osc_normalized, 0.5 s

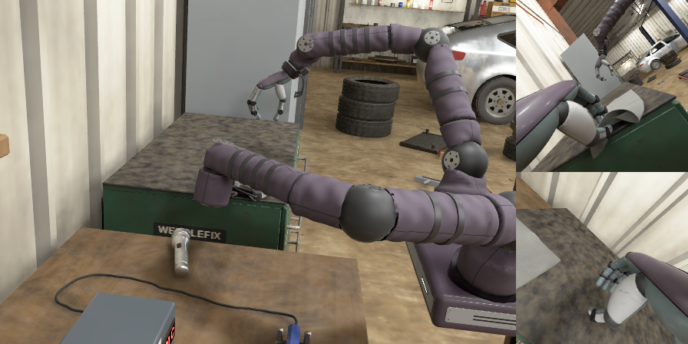R 620 -468 1099, 5 1 -100, 98 17 5, 40, tips 15 14 139, 21 69 140, 4 69 141, -12 70 136, -27 73 121. L 655 -62 993, 0 -69 -72, 0 72 -69, 1, tips 15 -31 140, 21 -47 141, 4 -48 141, -13 -42 136, -28 -45 121. Camera 483 1233 1482, 8 -94 -32, -99 -11 7

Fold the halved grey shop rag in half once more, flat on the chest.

[-0.003, -0.001, 0.000, 0.000, 0.000, 0.000, 0.30, 0.000, 0.000, 0.000, 0.000, 0.000, 0.000, 0.000, 0.000, 0.000, 0.000, 0.000, 0.000, 0.000, 0.000, 0.000, -0.015, -0.423, 0.336, 0.486, 0.009, 0.046, 1.00, 0.000, 0.000, 0.000, 0.000, 0.000, 0.000, 0.000, 0.000, 0.000, 0.000, 0.000, 0.000, 0.000, 0.000, 0.000]
